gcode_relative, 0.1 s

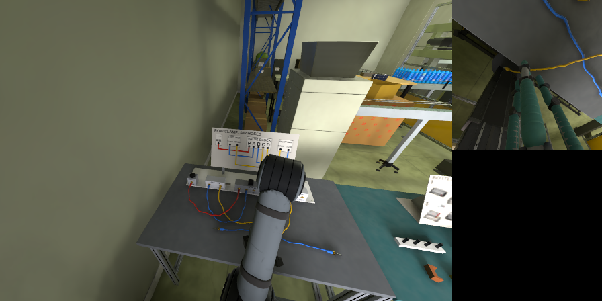R 322 95 83, 0 0 -100, 99 -13 0, 45. Base. Camera 27 183 856, 80 14 -58, 17 -99 0

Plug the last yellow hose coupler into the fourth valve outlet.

G4 P0
